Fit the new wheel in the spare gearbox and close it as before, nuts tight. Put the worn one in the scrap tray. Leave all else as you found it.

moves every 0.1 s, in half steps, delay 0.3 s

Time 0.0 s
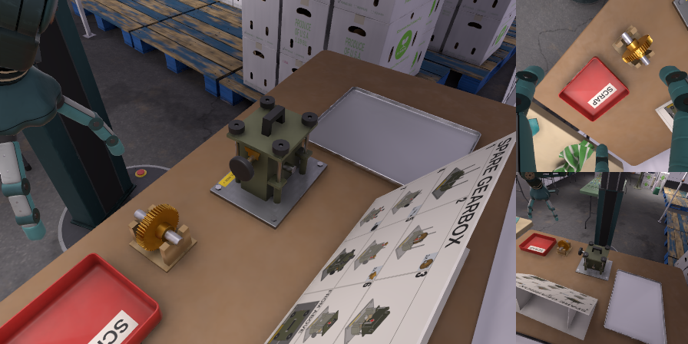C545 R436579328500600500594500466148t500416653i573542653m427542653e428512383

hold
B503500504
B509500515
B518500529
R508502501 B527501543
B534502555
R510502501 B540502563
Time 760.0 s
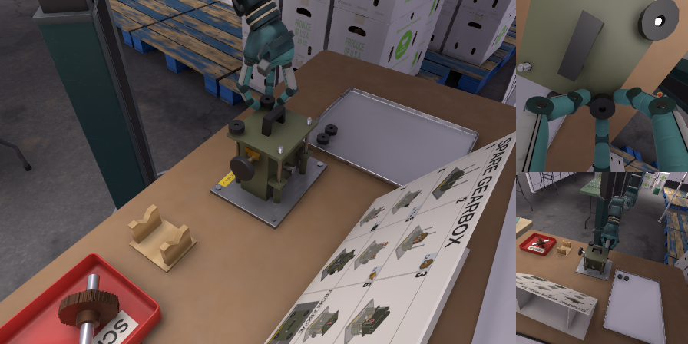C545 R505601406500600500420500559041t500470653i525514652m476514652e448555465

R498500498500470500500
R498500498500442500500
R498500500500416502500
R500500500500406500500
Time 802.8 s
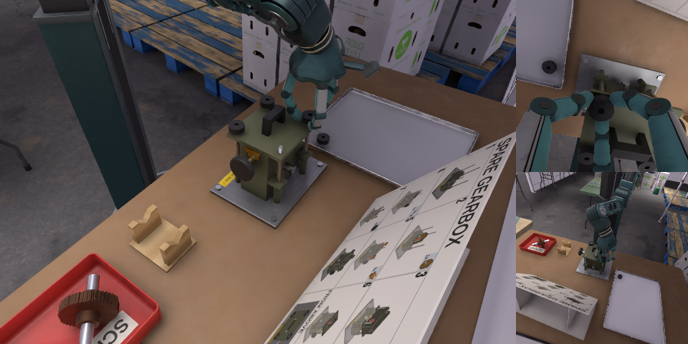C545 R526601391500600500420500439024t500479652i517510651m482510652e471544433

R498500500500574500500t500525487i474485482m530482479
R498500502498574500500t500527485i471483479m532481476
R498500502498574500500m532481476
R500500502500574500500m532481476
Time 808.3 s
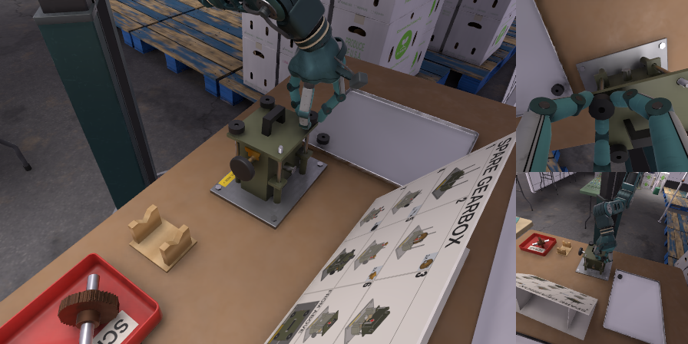C545 R525601391500600501400500499024t500479652i518510651m482510652e466549442

R502500498500568500500t500522489i477486485m525485484
R502500498498542500500t500521489i478487486m523485485
R500500498498514500500t500521489i477486485m525484484
Rt500524487i474484482m528483481
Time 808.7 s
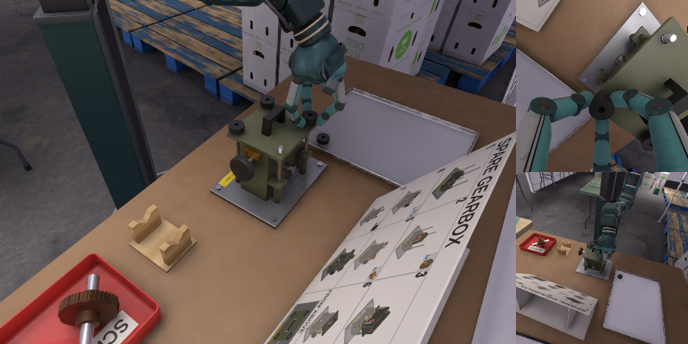C545 R525601391500600501414500551024t500480652i518510651m482510652e465551447

Rt500526485i471483480m530481478
Rt500520490i478486486m524485485
Rt500507497i492495496m509495496
Rt500499500i501500500m499500500
Rt500499500i501501500
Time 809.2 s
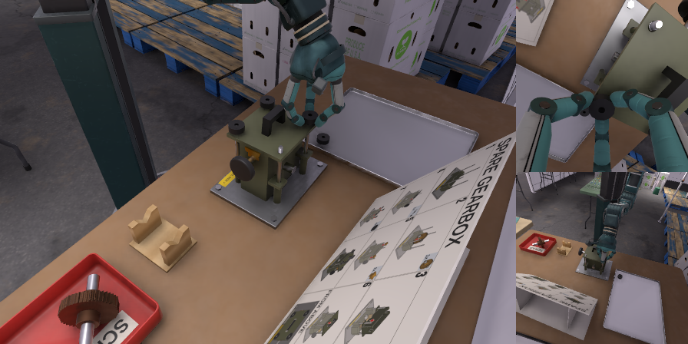C545 R525601391500600500418500557025t500479652i518510652m482510652e465551448

Rt500498500i501501500m499501500
Rt500498500i502501500m499501500
Rt500494500i505503500m496503500
Rt500492500i507504500m493504499
R502502502m492504499
Rm496502500
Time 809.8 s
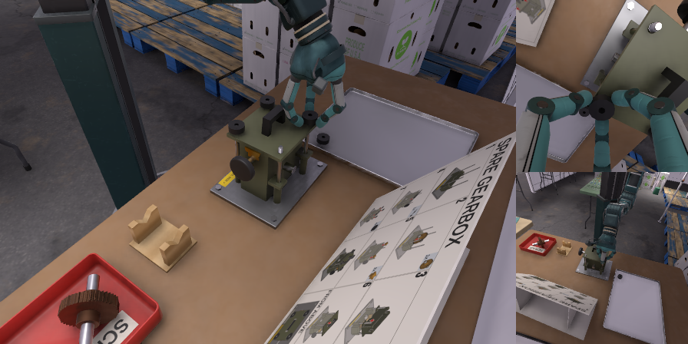C545 R525601391500600500418500557031t500476652i520512652m479512653e465551448

R500500502500498500500i502501501
R500498502500486500500
R500498502500470500500
R500498500500448500500
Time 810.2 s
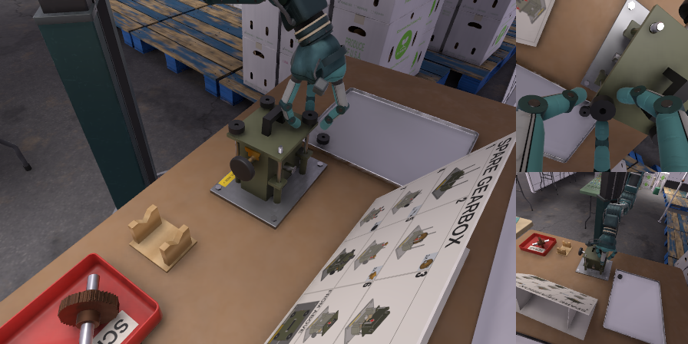C545 R526601391500600500417500556046t500469652i526515652m472516652e465551448

R500500500502430500500
R500500500502422500500
R500500498500420500500
R500500498500422500500
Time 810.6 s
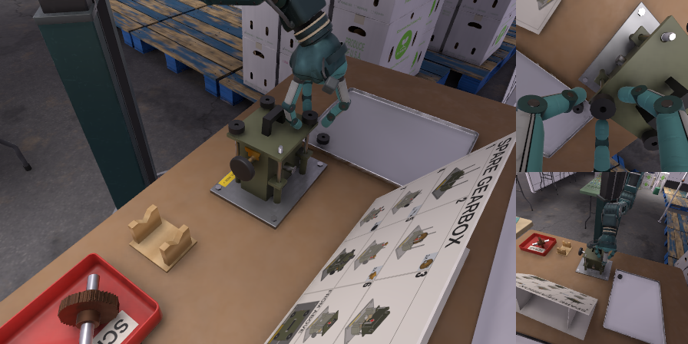C545 R526601391500600500404500529046t500469652i527516653m473516652e465550445

R500500498500426500500
R500500498500430500500
R500500500500438500500
R500500500500462500500
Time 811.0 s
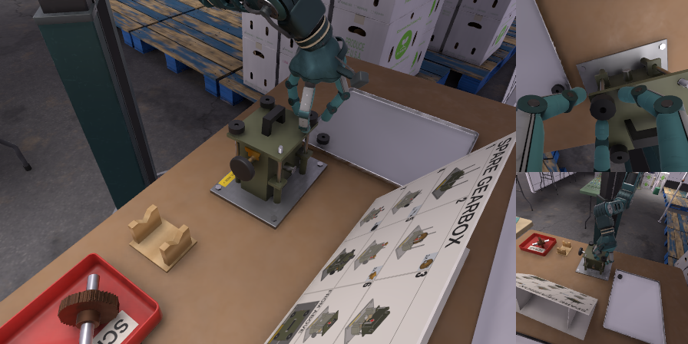C545 R526601391500600500405500470046t500469652i527516653m473516652e469546437

hold
hold
hold
Rt500505500i495497500m505497500
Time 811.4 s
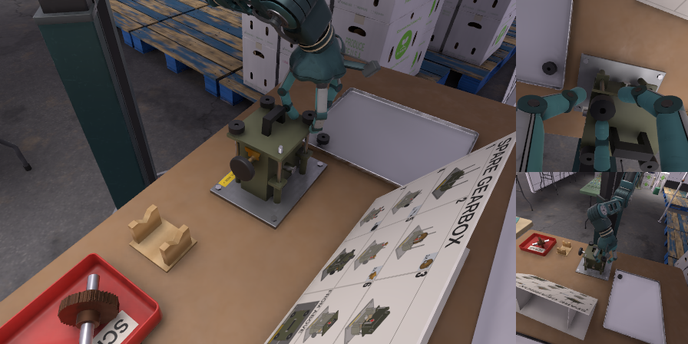C545 R526601391500600499422500438046t500469652i527516653m473516652e472544433

Rt500511500i490494500m509495500
Rt500512500i489494500m510494500
Rt500503499i495497498m505497499
Rt500510495i486492492m514492493
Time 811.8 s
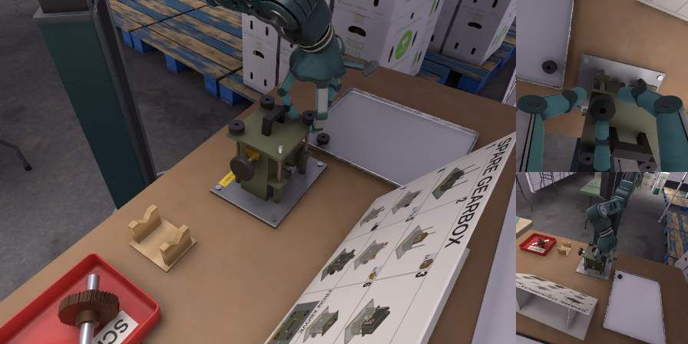C545 R526601391500600500422500438041t500471652i525515653m475515652e472544433

Rt500519489i475486483m525486484
Rt500525487i470482479m530482479
hold
R500498500500508500500
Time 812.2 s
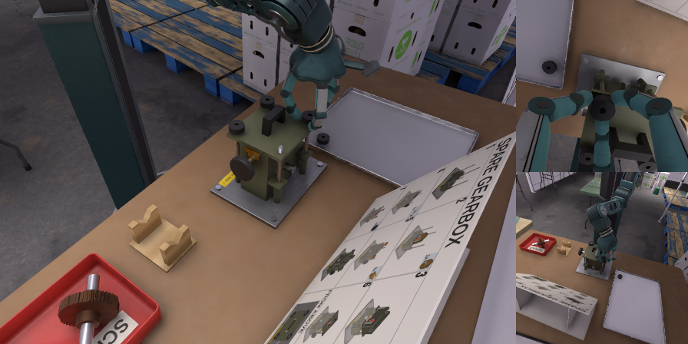C545 R526601391500600500422500438026t500479651i518510651m481511652e472544433

R500498500500522500500
R498498500500542500500
R498498500500560500500
R498498500500570500500
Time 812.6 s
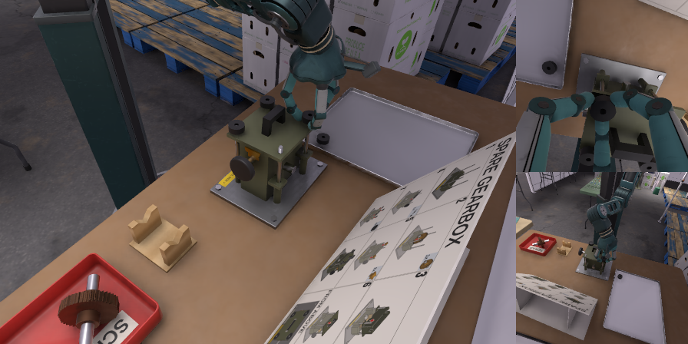C545 R526601391500600500419500442024t500480651i518510651m482510651e471544434

R498498500500574500500
R498498500500574500500
R498498500498574500500
R498498500498574500500
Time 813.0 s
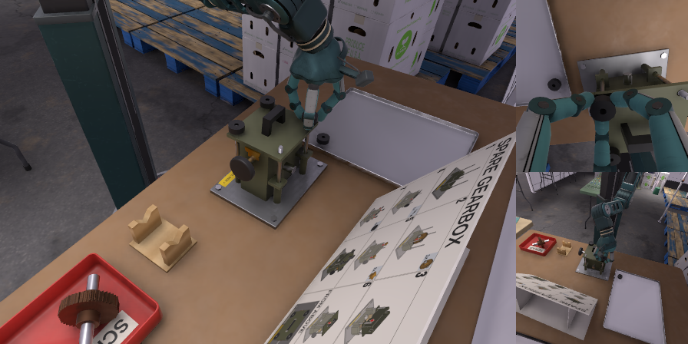C545 R526601391500600500401500484024t500480651i518510651m482510651e467548441

R498498502500574500500
R498498502498558498500
R498498502498528500500
R500498502
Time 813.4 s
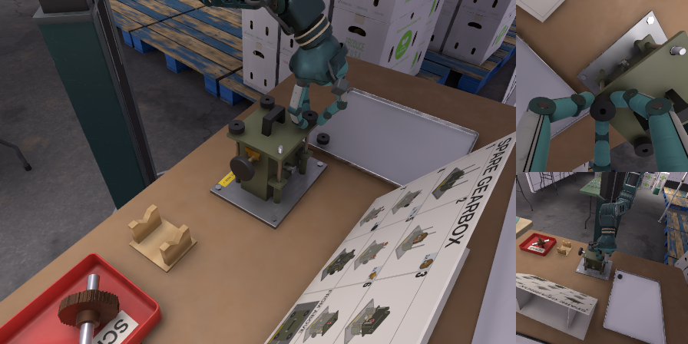C545 R526601391500600500408500540024t500480651i518510651m482510651e465550447

hold
hold
hold
R498498502
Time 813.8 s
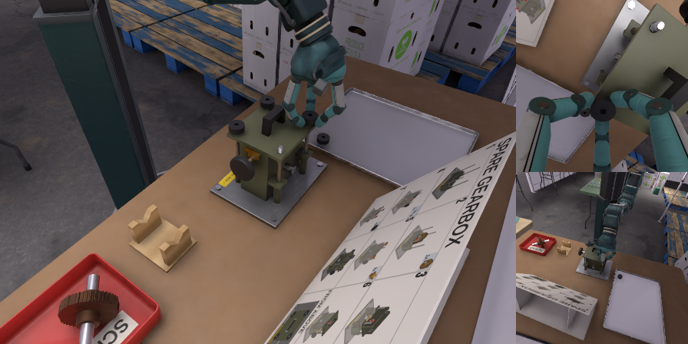C545 R526601391500600500418500557024t500480651i518510651m482510651e465551448

R498498504
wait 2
Rt500512495i484490492m516491492
Rt500501500i499500500m501500500
Rt500499500i501500500m499500500
R498498504t500499500i501501500m499501500
R498500502t500499499i501501499m499501499
R498500500t500498499i501501499m498501499
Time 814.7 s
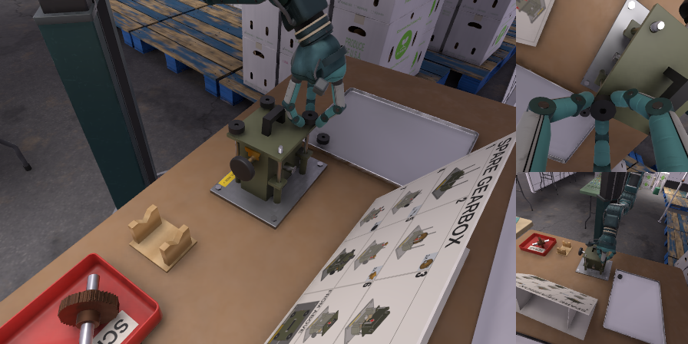C545 R526601391500600499418500557026t500479652i519511652m481511652e465551448

Rt500493500i506504500m494504501
Rt500491501m493504501
Rt500494501
hold
R500500500500492500500
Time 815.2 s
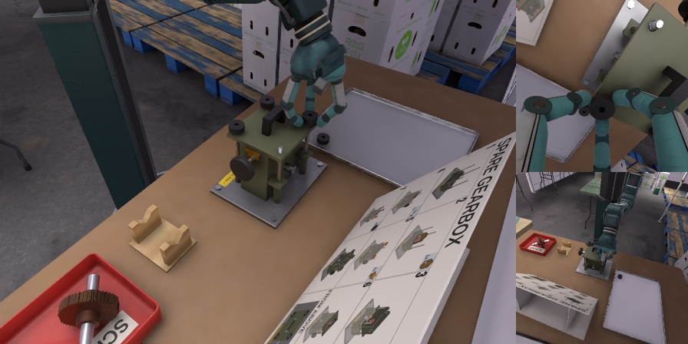C545 R525601391500600500418500557037t500473652i523513652m478513652e465551448

R500498500500480500500
R498498500500460500500
R498498500500438500500
R500500500500424500500
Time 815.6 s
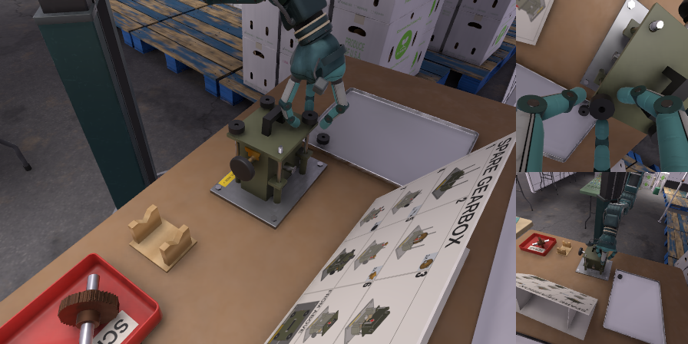C545 R525601391500600500415500553045t500469652i526515652m473515652e465551448

R500500498502420500500
R500498498502420500500
R500498500500424500500
R500500500500428500500
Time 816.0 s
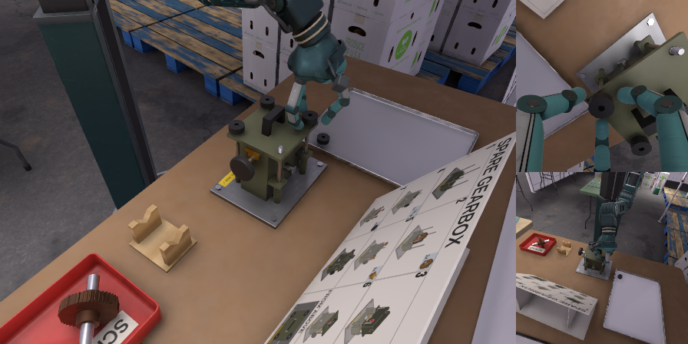C545 R525601392500600500400500507045t500469652i527515652m473515652e466549442

R502500500500432500500
R502500500500450500500
R500500500502476500500
hold
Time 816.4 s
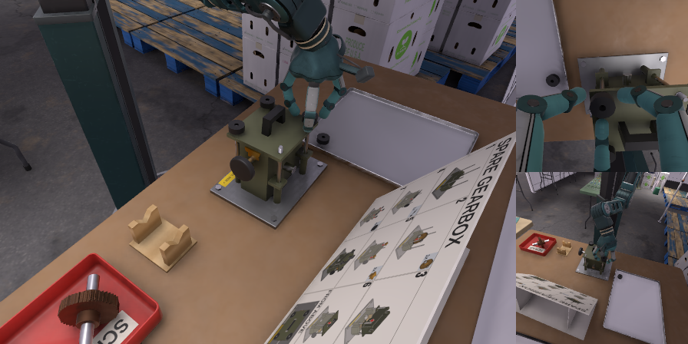C545 R525601392500600500412500452045t500469652i527515652m473515652e470545435

hold
hold
hold
hold
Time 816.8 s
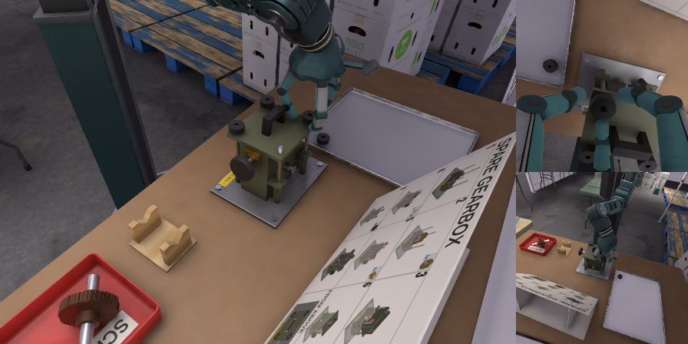C545 R525601392500600500422500437045t500469652i527515652m473515652e471544433

R502502498
hold
R500500498
hold
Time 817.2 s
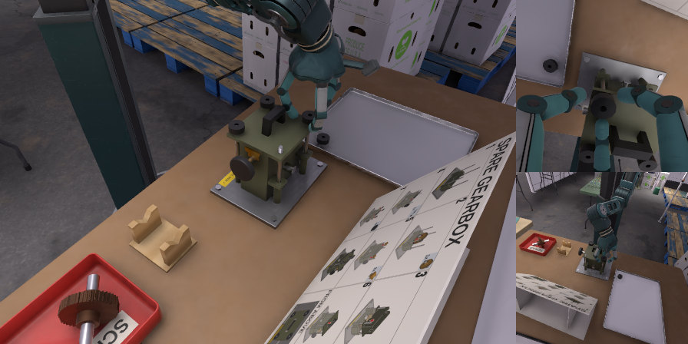C545 R525601391500600500422500438045t500469652i527515652m473515652e472544433

hold
Rt500502500i498499500m502499500
Rt500508500i494496500m507496500
Rt500511500i490494500m510494500
Rt500504500i498499500m502499500
Rt500507497i491495496m509495496
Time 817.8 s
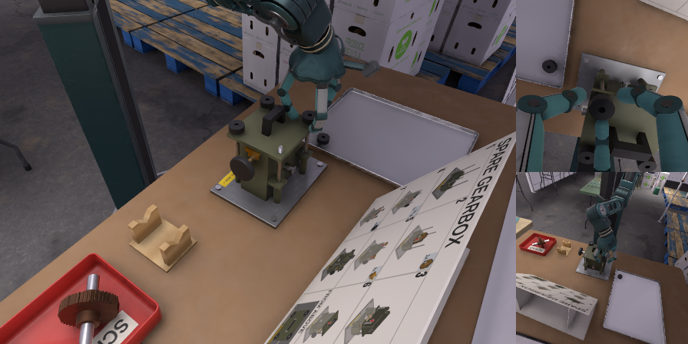C545 R525601391500600500422500438041t500471652i525514652m475514652e472544433

Rt500515493i481489489m519489489
R500500500500502500500t500516493i479488489m520488489
R500500502500516500500t500516493i479488489m520489489
R500500502500532500500t500516492i479488488m521488488
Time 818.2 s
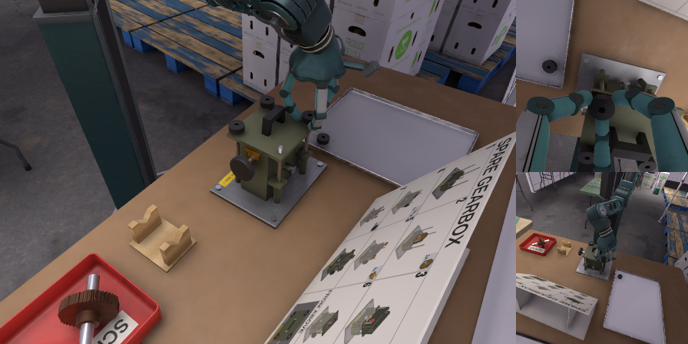C545 R525601391500600500422500438026t500479651i519511651m482510651e472544433

R500500502500552500500
R500500502498566500500t500517492i477487487m523487487
R500500502498572500500
R500500502500574500500t500520490i474485484m525485484
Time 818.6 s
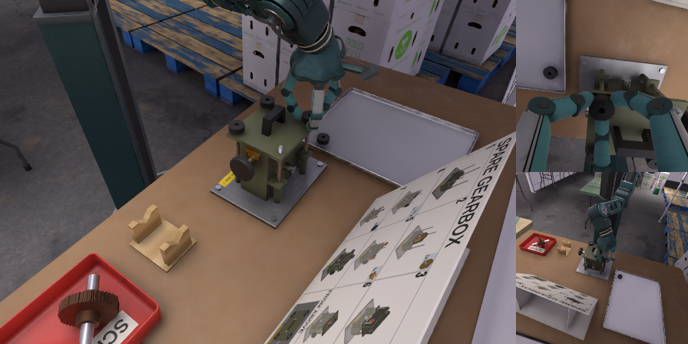C545 R526601391500600500409500458025t500480651i518510651m482510651e469546436

R500500502500574500500t500522488i472484481m528484481
R500500502500574500500t500523488i470483480m529483480
R500500502498574500500
R500500502498570500500
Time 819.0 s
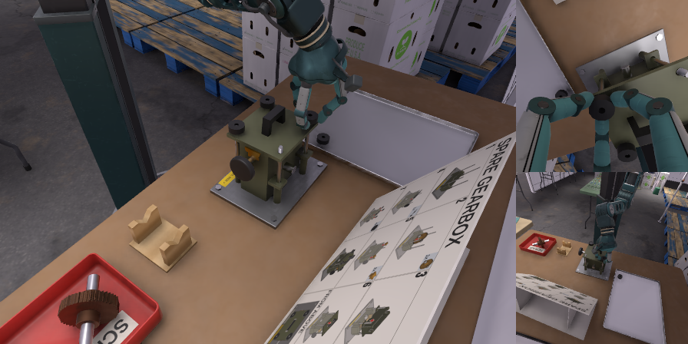C545 R525601391500600500401500512024t500480651i518510651m482510651e466549443

R500500502498544498500
hold
R502500502
hold
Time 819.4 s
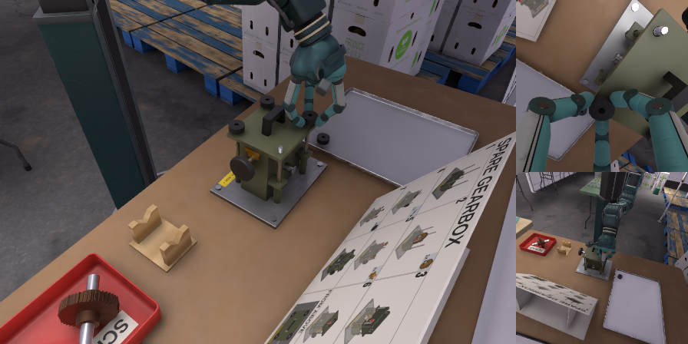C545 R525601391501600500417501556024t500480651i518510651m482510651e464551448

Rt500517491i477487486m523487486
Rt500506497i492495496m508495496
Rt500499500i500500501m499500500
Rt500499500i501500500
Rt500498500i501501500m499501500
Rt500498500i501501499m499501500
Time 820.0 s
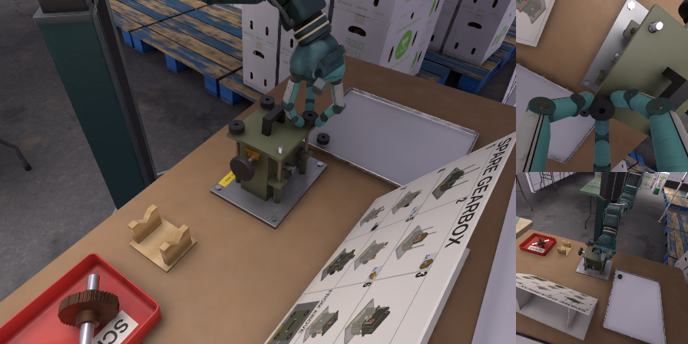C545 R525601391501600499418501557027t500478651i519511652m481511651e464551448

R500500500t500494500i504503499m495503500
Rt500493501i506504500m493504501
Rt500494501i507504501
Ri504502501
R500500500500498500500
R500500500500486500500t500499500
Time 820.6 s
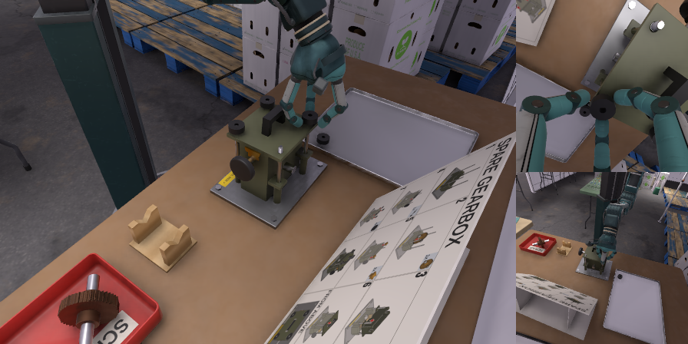C545 R526601391501600499417501556040t500472652i525514651m476514652e464551448

R500498500500472502500t500499500
R500498498500450502500
R498500498502428500500
R498502500502420500500
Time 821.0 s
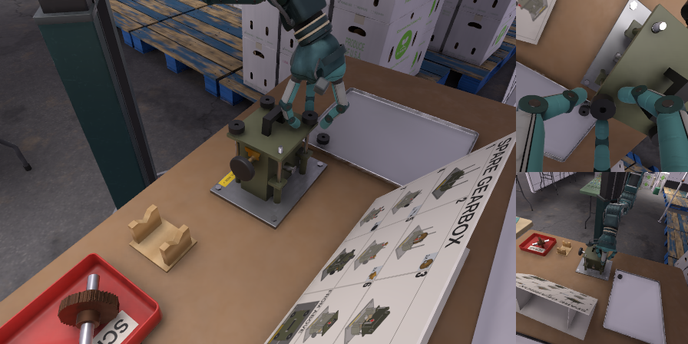C545 R526601391500600499413501550045t500470652i527516652m474515652e465551447

R500500500500420500500
R502498500500422500500
R502500500500424500500
R500500498500430500500
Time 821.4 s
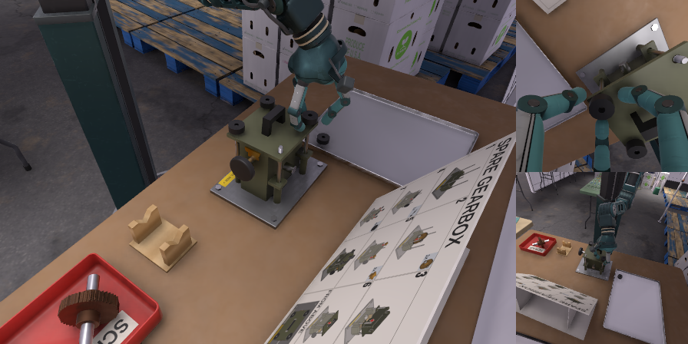C545 R525601391500600500400500499045t500469652i527516652m474515652e467548441

R500498498502438500500
R500498500502464500500
R500500500500488500500
hold
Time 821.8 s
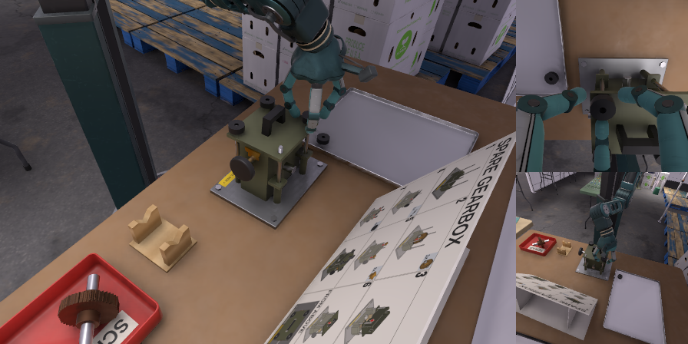C545 R526601391500600499416500446045t500469652i527516652m474515652e471544434

hold
Rt500502500i498499500m502499500
Rt500508500i493496500m507496500
Rt500512500i490494500m510494500
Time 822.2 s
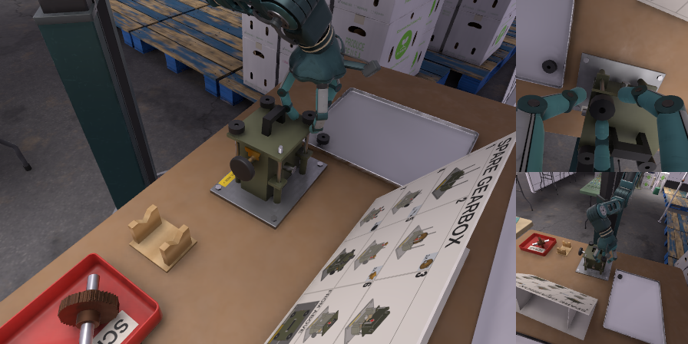C545 R526601391500600500422500437045t500469652i527516652m474515652e472544433

Rt500510500i490494500
Rt500506498i492495497m509495497
Rt500512493i484491490m518490489
R500500500500504500500t500516491i479488487m523487486
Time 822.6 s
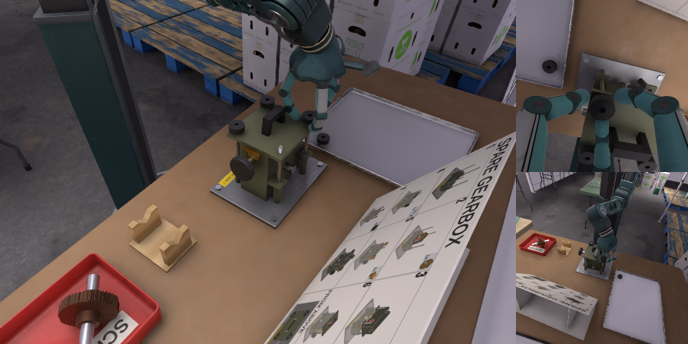C545 R526601391500600500422500438029t500478652i520512652m480512653e472544433

R500500500500516500500
R500500500500532500500m521488487
R500500500500552500500
R500498500500566500500
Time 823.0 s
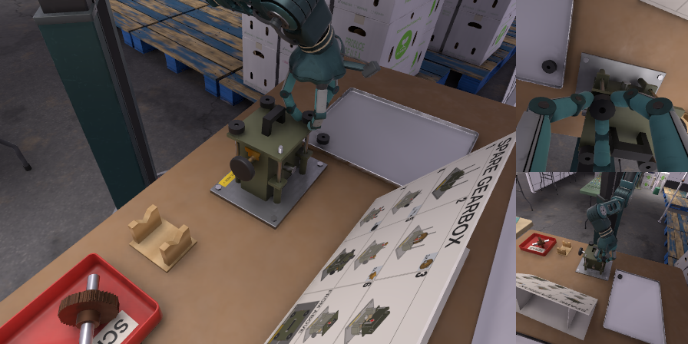C545 R525601391500600500420500440025t500480651i518510651m482511652e471544434

R500500500500572500500
R500500500498574498500t500516492i479488487m522487486
R500500500498574500500t500515493i481489489m521488488
R500500500500574500500t500516492i479488487m522487486
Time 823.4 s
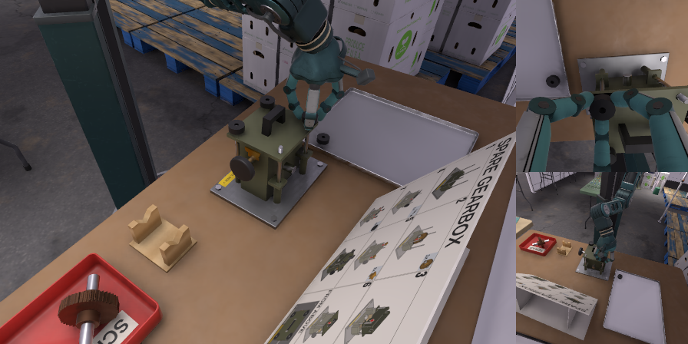C545 R525601391499600501403500478025t500480651i518510651m482510652e467548440

R500500500500574500500t500519490i476486485m525485484
R498500500498568500500t500516492i479488487m522487486
R498500500498542500500t500518491i476486485m525485484
Rt500517491i478487486m524486485
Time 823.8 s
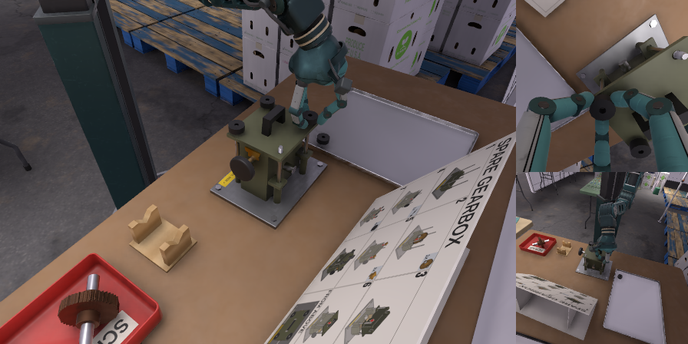C545 R526601391500600500406500534024t500480651i518510651m482510651e465550446

R498500500500502500500t500515493i481489489m520488488
Rt500516492i479488487m522487486
Rt500513494i483490490m518489490
Rt500505498i494496497m507496497
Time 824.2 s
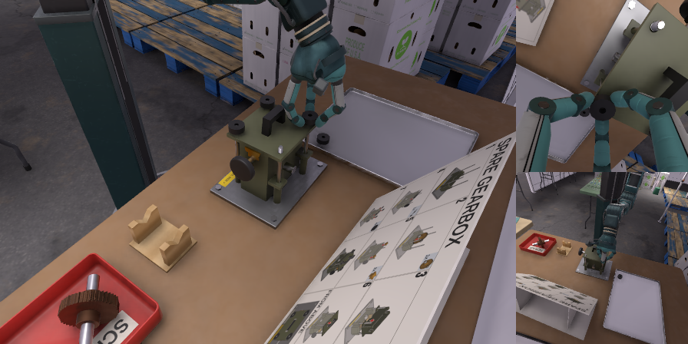C545 R526601391500600500418500557024t500480651i518510651m482510651e465551448

Rt500499500i501500500m499500500
Rt500499500
Rt500498500i501501500m499501500
R500500500t500498500i502501500m499501500
Rt500494500i505503500m495503500
Rt500492500i506504500m493504500
Rt500494501i505503501
hold
R500500500500498500500t500499501i502501501
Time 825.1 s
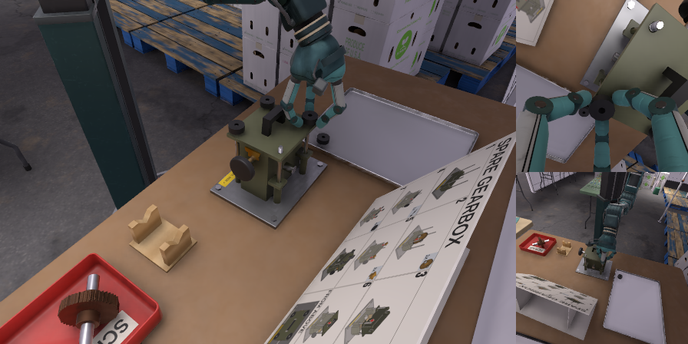C545 R525601391500600500417500556035t500474652i522513652m478513652e465551448

R500498500500486500500
R500498500500472500500
R500498500500450500500
R500500500500428500500
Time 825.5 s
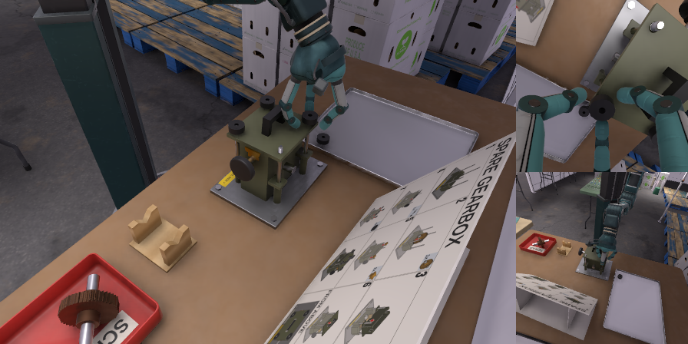C545 R525601391500600500416500555045t500469653i526515652m473516652e465551448

R500500498502420500500
R500500498502420500500
R500500498500422500500
R500500498500426500500
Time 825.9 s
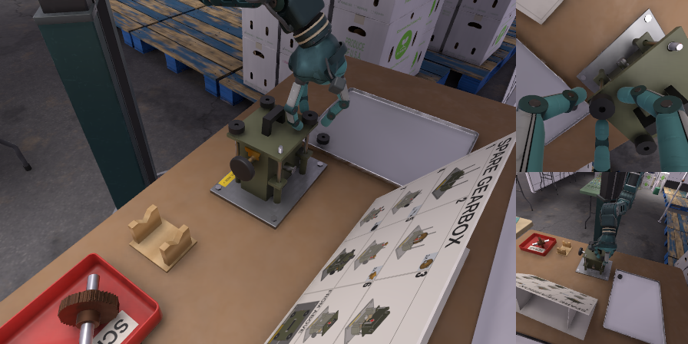C545 R525601391500600500401500514046t500469653i527515653m473516652e466549443

R500498500500430500500
R502498500500438500500
R502500500502464500500
R500500500502488500500
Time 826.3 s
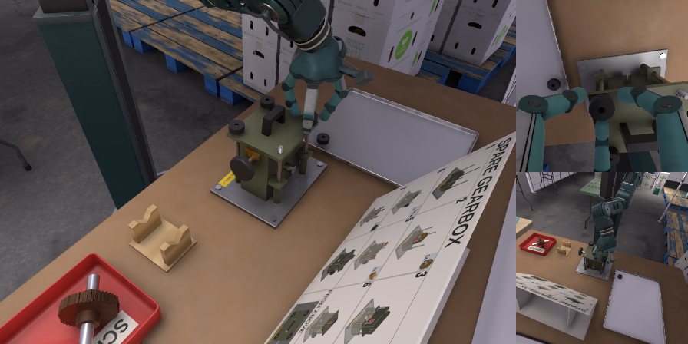C545 R525601391500600500410500457046t500469653i527515653m473516652e470545436

hold
hold
Rt500503500i497498500m502499501
Rt500509500i492496500m506496501
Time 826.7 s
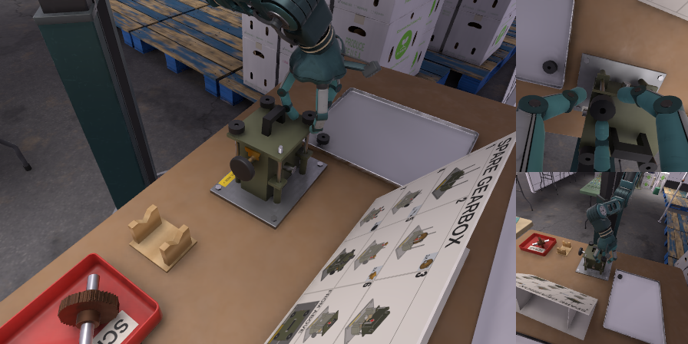C545 R526601391500600500422500437046t500469653i527515653m473516652e472544433

Rt500512500i489494500m510494500
Rt500506500i495497500m510494500
Rt500502500i495497500m505497500
Rt500506497i493496496m505497497
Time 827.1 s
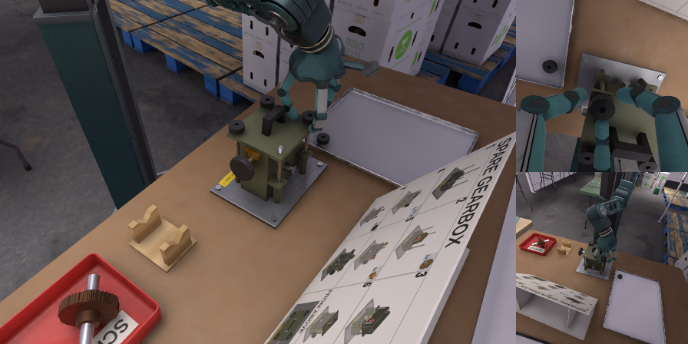C545 R526601391500600500422500438036t500475653i523513653m476514653e472544433

Rt500515493i483490491m515492491
Rt500519491i478487487m520488488
R500498500500504500500t500519491i478487487m521488488
R498498500500528500500t500519491i477487486m522487487
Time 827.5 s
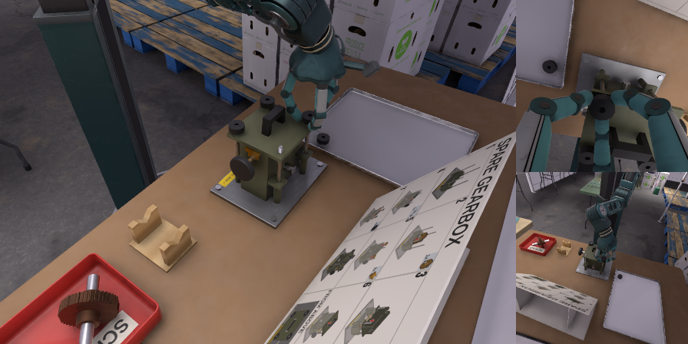C545 R526601391500600500422500438026t500479652i518510652m481511652e472544433

R498498500500554500500
R498498500498564500500
R498498502498566500500t500521489i474485483m525485484
R500498502500568500500t500524487i472483480m528484481
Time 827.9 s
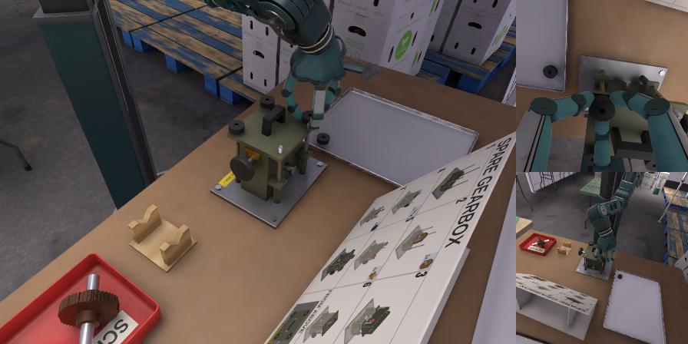C545 R526601391500600500410500455024t500480652i517510652m482511652e470545436

R500498502500568500500t500526485i469482477m531482478
R498498502500566498500
R498498502500566498500
R500498502498568500500
